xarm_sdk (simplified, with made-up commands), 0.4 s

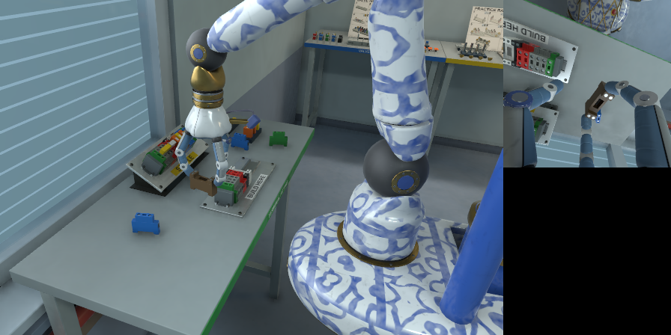R 422 -14 141, 0 1 -100, 28 96 1, 69, tips 0 -48 147, 35 19 147, -35 19 148. Base. Camera 185 649 551, 19 -85 -49, -97 -23 4
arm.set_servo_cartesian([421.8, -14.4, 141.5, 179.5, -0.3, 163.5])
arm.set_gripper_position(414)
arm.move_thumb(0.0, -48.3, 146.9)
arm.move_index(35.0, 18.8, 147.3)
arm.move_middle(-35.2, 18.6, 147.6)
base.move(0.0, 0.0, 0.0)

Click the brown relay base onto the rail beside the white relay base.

arm.set_servo_cartesian([411.1, -117.2, 142.0, 179.8, -0.5, 167.9])
arm.set_gripper_position(324)
arm.move_thumb(0.0, -48.5, 146.9)
arm.move_index(29.1, 18.3, 146.4)
arm.move_middle(-29.8, 17.2, 146.8)
base.move(0.1, 0.2, 0.0)
